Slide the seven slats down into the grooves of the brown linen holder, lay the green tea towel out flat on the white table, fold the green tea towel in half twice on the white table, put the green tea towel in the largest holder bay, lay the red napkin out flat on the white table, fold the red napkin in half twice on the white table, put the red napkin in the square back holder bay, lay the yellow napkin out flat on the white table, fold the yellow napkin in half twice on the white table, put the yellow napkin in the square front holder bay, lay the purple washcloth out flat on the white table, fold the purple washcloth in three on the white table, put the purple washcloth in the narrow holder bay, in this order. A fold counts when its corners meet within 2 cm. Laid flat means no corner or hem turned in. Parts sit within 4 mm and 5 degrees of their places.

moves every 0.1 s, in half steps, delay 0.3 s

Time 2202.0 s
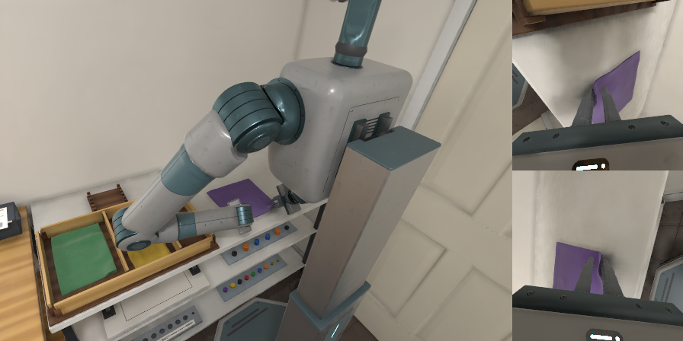C534 R546710499472575559546565439019e618632518 L504710470493571570453435560019e439640378

R515492481 L509492472
R515492481 L509490472
R515490481 L509490472
R515484481 L509484472
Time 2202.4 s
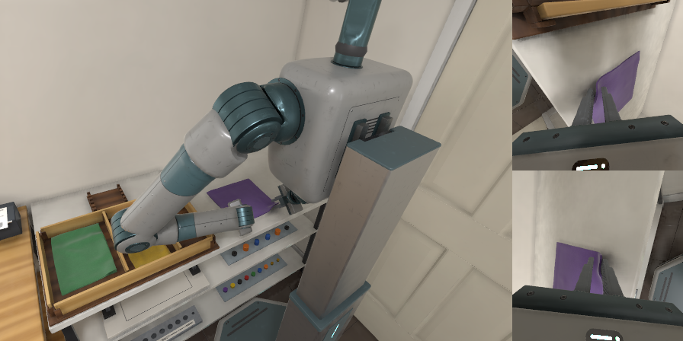C534 R547708497472576559546565439019e619632518 L505709467493571570453436560019e439640376

R513478483501500498505 L506478472500500500505
R512472484500496497500 L505472476496502502500e488492499
R508472486496492495500 L505470481492506504500e483488512
R505476494489484492500 L501476488482512507500
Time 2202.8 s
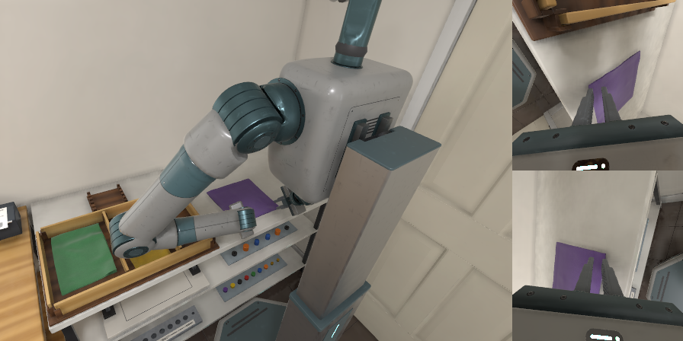C534 R550707494472576559546565439019e620633516 L506707462493571570453436561019e440640373

R502484501484476485503 L499484494476516509503
R502488507479470481500e507438560 L498490499470522510500
R501492508477466480503 L500494500466524512503
R503494510476466479500 L500496500464526510500
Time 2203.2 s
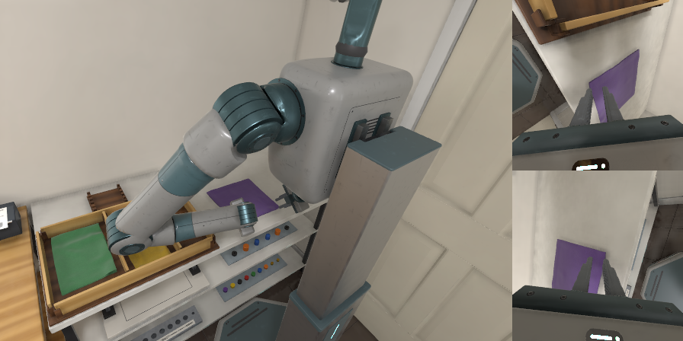C534 R551702492472579555552561440027e621632518 L507703459495575566457438566027e437639374

R504494508476466479503 L501494498463526512503
R505494506476466479500 L498494499462526511500
R505494506476466479500 L498492499463526512503
R504492508476466479500 L496492499464524510500
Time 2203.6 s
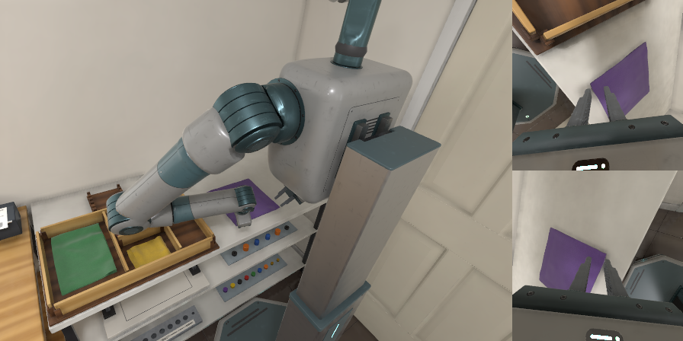C534 R551702494472587541568548444030e622621528 L507702460497585553469449580030e433635385

R502492507476468482504 L497492498467524510500
R502492504481474485500 L497492498473518509500e498468572
R503494502486482489500 L497494498480514507500
L500496497488508503500
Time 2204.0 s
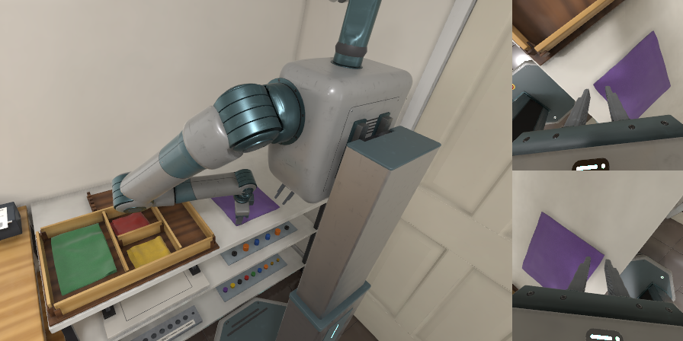C534 R551701495478595522585530456038e623610536 L506701460498595532487468594036e431629400

R501496498
L500498497
hold
hold
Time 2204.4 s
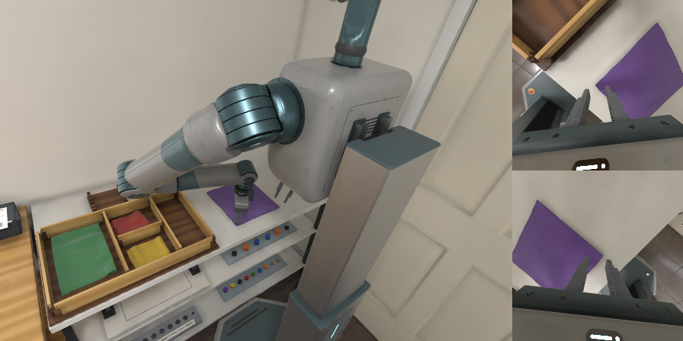C534 R552700496482598512590521463037e622602540 L506700460497598522495478597036e431625410

hold
hold
R500500497
L498500499
R500500497
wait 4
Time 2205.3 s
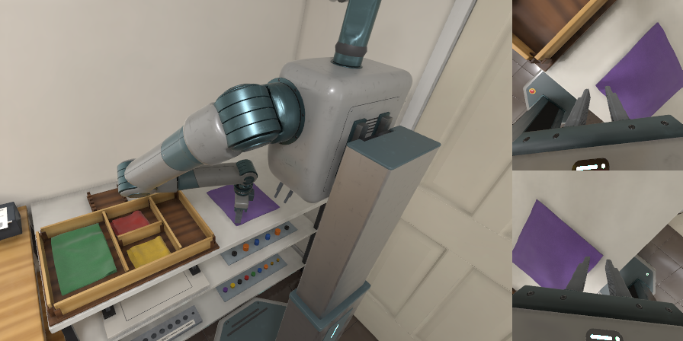C534 R552700496482598512590521463037e622602540 L506700460497598521496479598036e431625410

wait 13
R498506499500494497500 L500506500497504500500
R499512502498488496500e482490511 L500512503494508501500
R496522505496482492500e472486514 L501522506492512501500
R498530506493476490500 L501528508488516499500
R495534506493472487500 L502534511487518497500
R498534506493472487500 L502536511487518497500
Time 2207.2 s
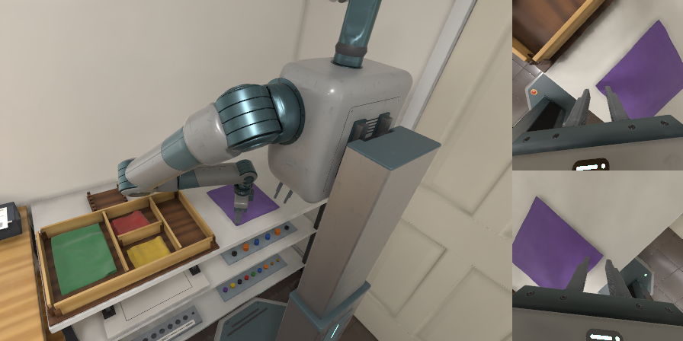C534 R552702496483598510592520466037e620602541 L506702460497598519498481598036e431625411

R496530505493476490500 L500532510488516499500
R499528504496480492500 L500528507490514500500
R499522502496488495500 L500522503
R500518500 L500518500
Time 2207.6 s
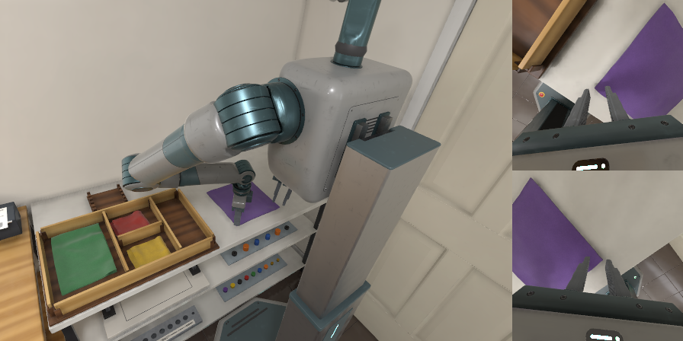C534 R551707498488599505597513479037e615599543 L506707462500599513507487599036e432623415

R501516498 L500516497
R501516496 L500514497
R500516497 L501514498
R498514499500500500497 L501514498500500500503
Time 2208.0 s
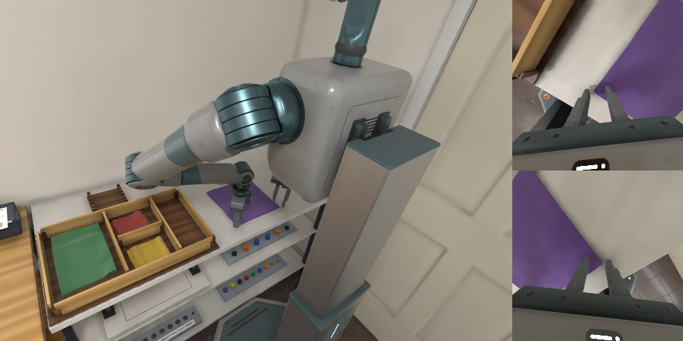C534 R551712499492600501599508487037e611599544 L506712463500600508513492599036e434623418

R498510499502500501507 L501514498
R497508498502500501495 L500510500503500500490
R496508499500500503500 L500506503
R493508500500500503490 L501506506504500498484
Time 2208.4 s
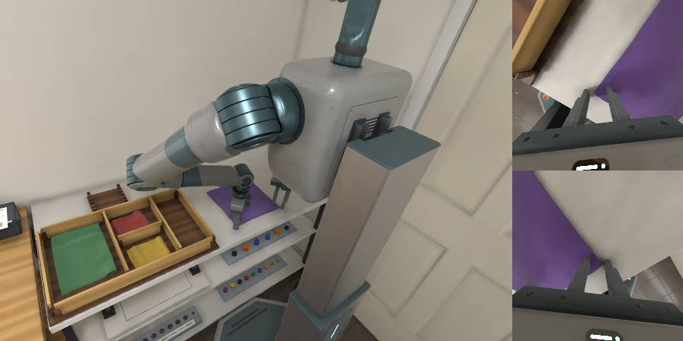C534 R551714498492600501599508487034e610601543 L506714463500600508513492599039e434624417

R487508500501500506500 L500506507503500500500
R489508502502500504494 L498506509503500500495
R486508502 L500506510
R489508502500500503497 L500506507502500501497
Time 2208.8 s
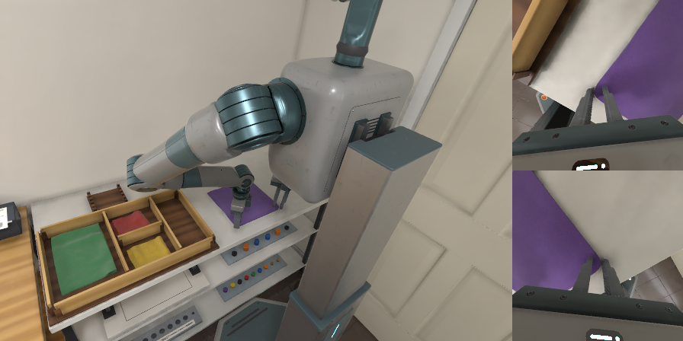C534 R550715498491600501599509487024e610601543 L506715464501600510513490599023e435624417

L500506507
R492508501 L498506506
R493508500
hold
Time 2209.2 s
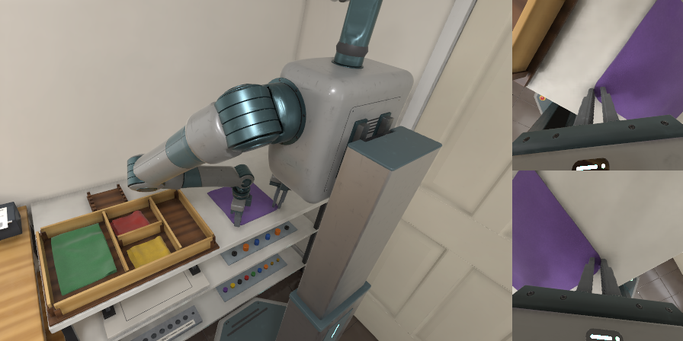C534 R549715499490599502599510487015e610601543 L506715465501599511513489598015e435624417

hold
R492508501500500500497 L497508500500498500497
R490508500502500501492 L498508503500498500494
R490508500502500501504 L498510503498498499500
R494510501500502500497 L498512503498500499497
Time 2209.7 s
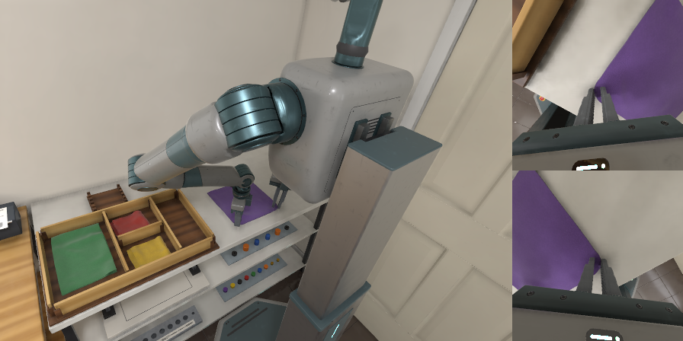C534 R549715499490599502599511487015e610601543 L507715466501599511513489598015e435624418

R493510500500500500497 L498512506
R494510501 L496514505
R497510500
hold
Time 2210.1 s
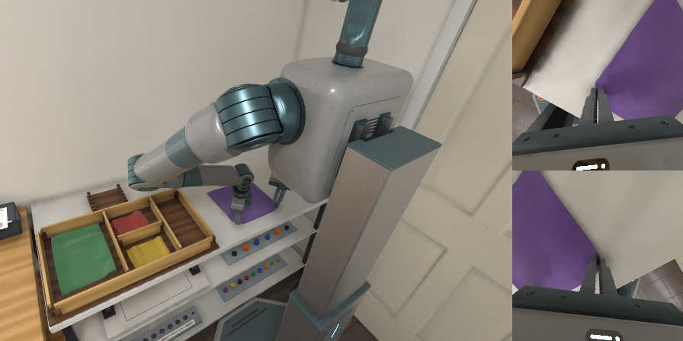C534 R548714499489599502599511487007e609601543 L507715467502599511513489599004e435624418

hold
hold
hold
hold
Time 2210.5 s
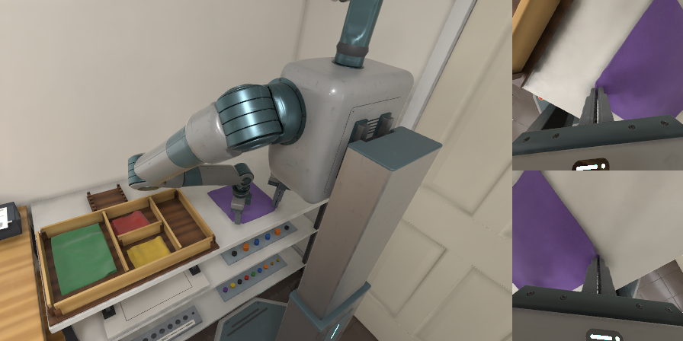C534 R547714499489599502599511487004e609601543 L507715467502599511513489599004e435624418

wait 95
R497506500496502502500 L496510502500496497500
R496502502492504504500 L496506502502494491500
R498494503484508508500 L495498504502492484500
R496484505477510510500 L496490502505490476500
R497476508472512514500 L496482502506488472500
R495468506471514515500 L496474502507484468500
